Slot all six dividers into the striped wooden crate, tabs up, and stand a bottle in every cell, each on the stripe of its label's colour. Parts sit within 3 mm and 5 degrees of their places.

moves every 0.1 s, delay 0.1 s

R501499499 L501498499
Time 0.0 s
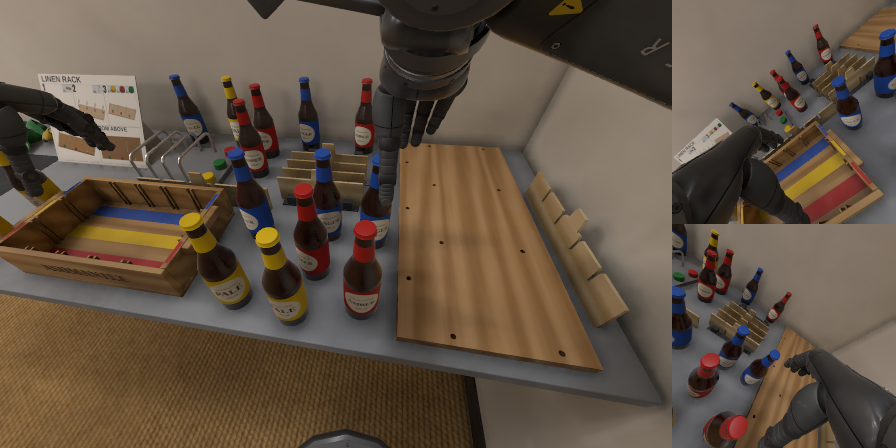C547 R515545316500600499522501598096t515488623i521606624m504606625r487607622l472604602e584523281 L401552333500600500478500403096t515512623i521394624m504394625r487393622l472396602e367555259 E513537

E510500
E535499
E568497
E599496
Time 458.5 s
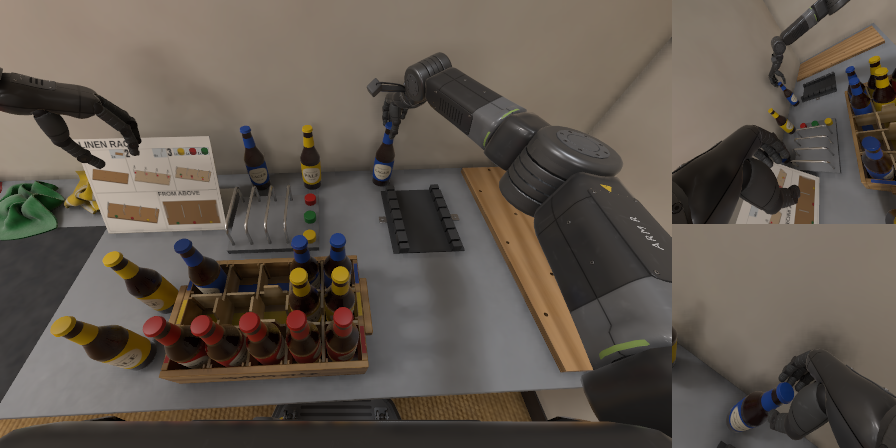C552 R538605415499600508488492599041t515519624i521575625m504574625r487574621l472576609e572558314 L406571342507600505418509443040t515481625i521426625m504426626r487425622l472424610e366549257 E500552

Rt500505500i500497500m500498500
Rt500499501i500500501
Rt500504500i500498500
Rt500498500
Rt500502500i500497500m500498500r500498500l500496500
Rt500504500i500496500m500495500r500495500l500494500
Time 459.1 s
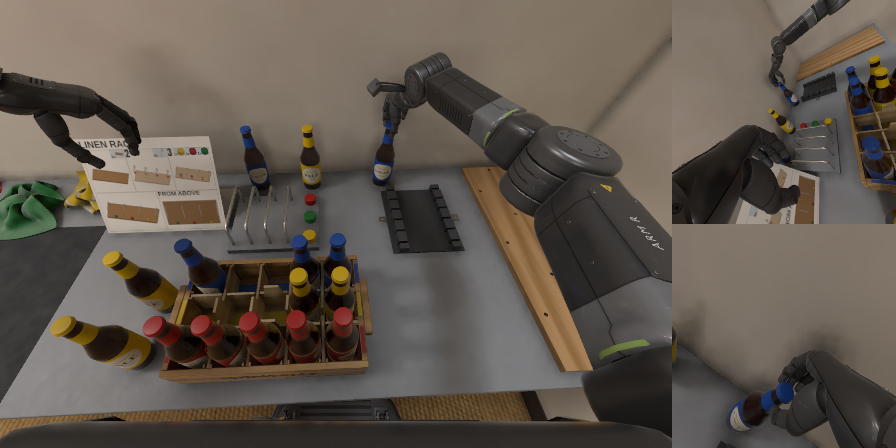C552 R538605415499600508488492599034t515524624i521572625m504572625r487573621l472575609e572557314 L406571342507600505418509443040t515481625i521426625m504426626r487425622l472424610e366549257 E500552

Rt500504500i500496500l500494500
Rt500504500i500495500m500495500r500495500l500494500
Rt500503500i500495500m500495500r500495500l500495500
Rt500503500i500495500m500498500r500495500l501495500
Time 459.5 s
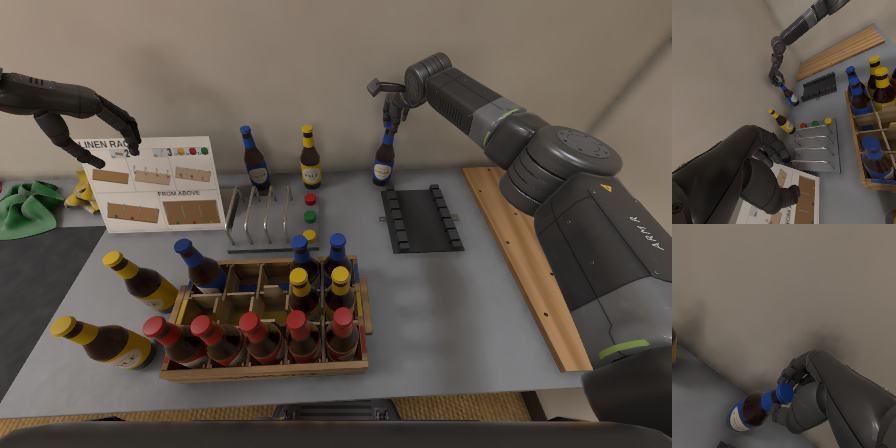C552 R538605415499600508488492599025t515527624i521567625m504567625r487567621l472567609e572557314 L406571342507600505418509443040t515481625i521426625m504426626r487425622l472424610e366549257 E500552

Rt500503500i500495500m500501500r500495500l501495500
Rt500502500i500498500m500499500r500496500
Rt500508498i500495498m500497499
Rt501511497i500494498m500495499
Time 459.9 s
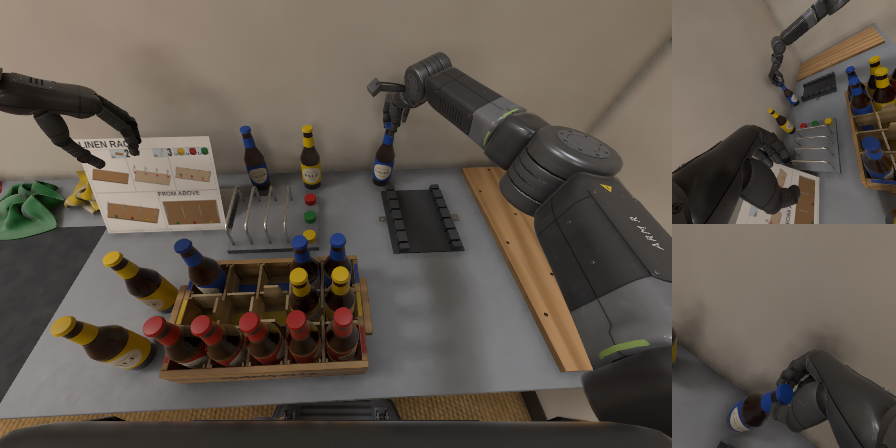C552 R538604415499600508488492599022t515529624i521565626m504567625r487561621l473562609e572557314 L406571342507600505418509443040t515481625i521426625m504426626r487425622l472424610e366549257 E500552

Rt501509497i500495498m500497499
Rt501510497i499494498
R501499498m501497499
Ri499492499m501495499r500498500
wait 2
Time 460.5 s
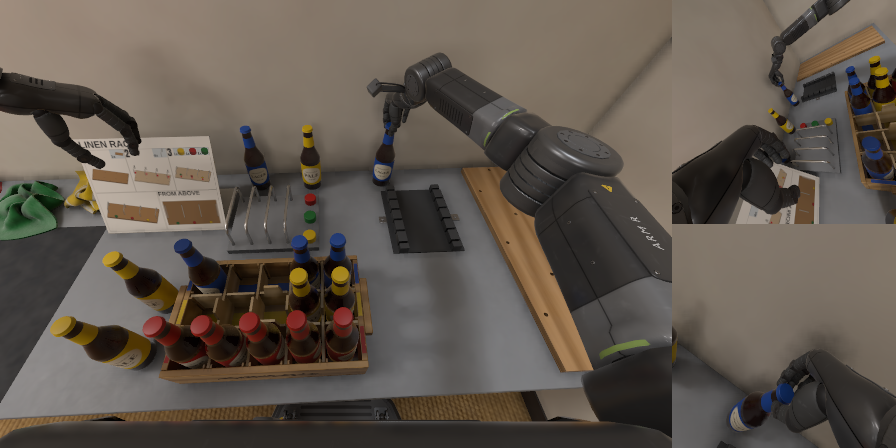C552 R538605415499600508488492599019t515530624i521565626m504565625r487559621l473561609e572558314 L406571342507600505418509443040t515481625i521426625m504426626r487425622l472424610e366549257 E500552

hold
Rt501511497i500493497
Rt501512497
Ri500493497
R501496499t501513497
R501492499i499492498
R500485499t501513496m500495498
R500477498501500500500t501515496i499491498
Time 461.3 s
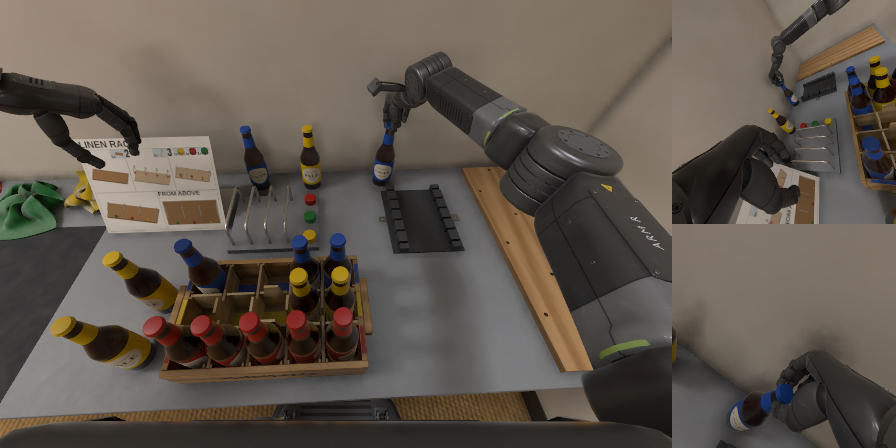C552 R538604415499600508488492599019t516530624i521564625m504565626r487558621l473561609e572557314 L406571342507600505418509443040t515481625i521426625m504426626r487425622l472424610e366549257 E500552

R500470497t501515495e502483500
R501466496i500490497m500494498
R500465495
R498467493
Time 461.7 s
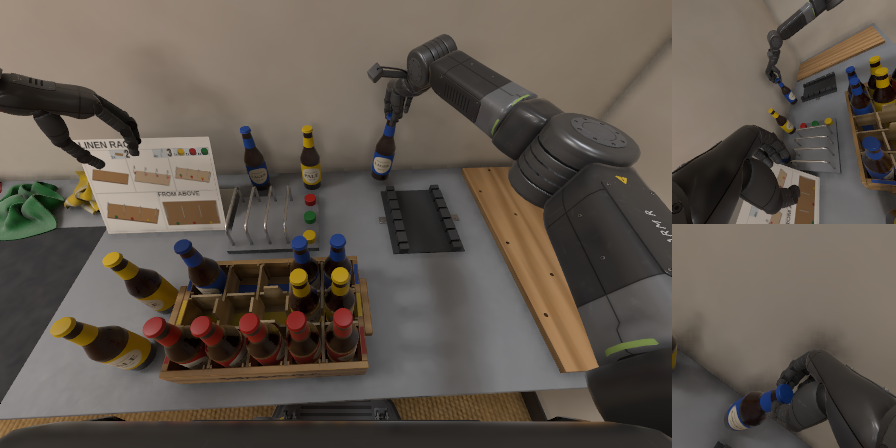C552 R538596415499600508488492599019t516531624i521564626m504565626r487558621l473561609e573552314 L406571342507600505418509443040t515481625i521426625m504426626r487425622l472424610e366549256 E500552

R492468488500498500500
R487470481500496500500
R481474472500493500500
R477479466500492500500
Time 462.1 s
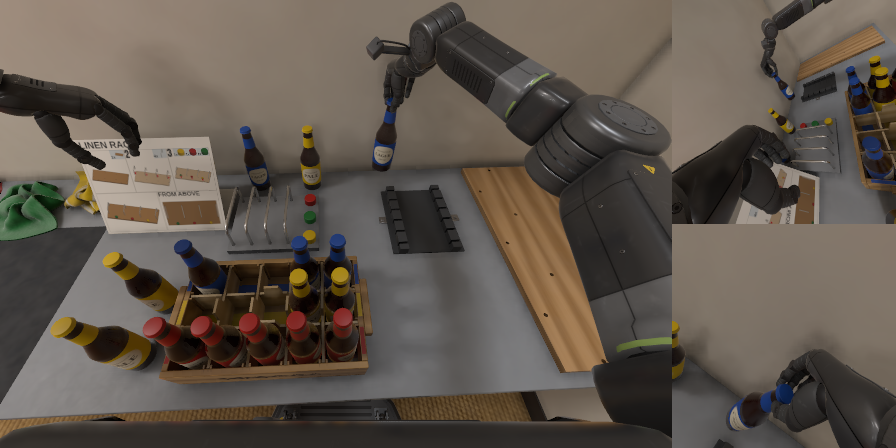C552 R535584411499600508485492599019t516530624i522564625m504564626r487558621l473561609e576547313 L406571342507600505418509443040t515481625i521426625m504426626r487425622l472424610e366549256 E500552

R474482464500491500500e516492494
R472483464500491501500
R471484464499491501500
R472485464499491500500
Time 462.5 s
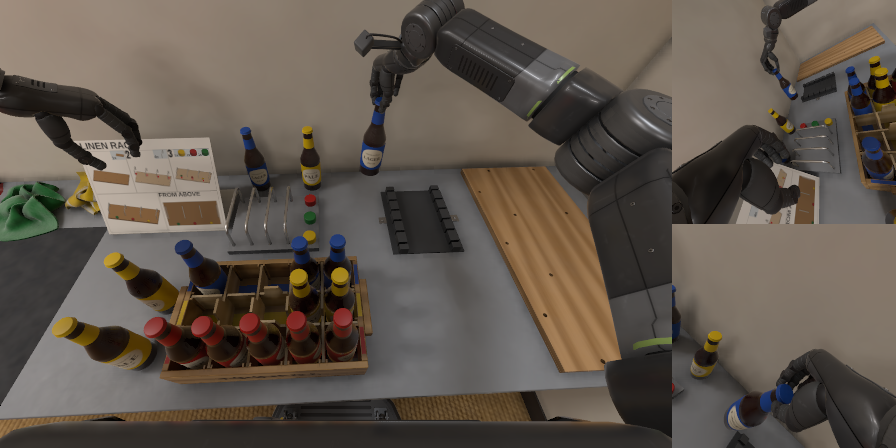C552 R525578398498600509474491596019t516530624i522564625m504564626r487558621l473561609e583545311 L406571342507600505418509443040t515481625i521426625m504426626r487425622l472424610e366549256 E500552

R472485463500491500500e504492499
R471486463500491500500
R471488463499491500500
R470489464499491500500
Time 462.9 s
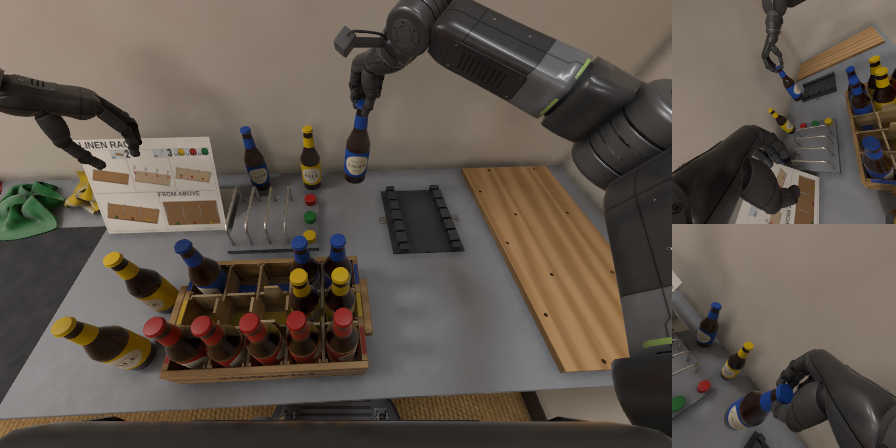C552 R513573384498600508463491592019t516531624i522564625m503564626r487558621l473561609e586542310 L406571342507600505418509443040t515481625i521426625m504426626r487425622l472424610e366549257 E500552

R470491465500490501500
R469492465500490501500e493495502
R469493465500489500500
R468494465499489500500
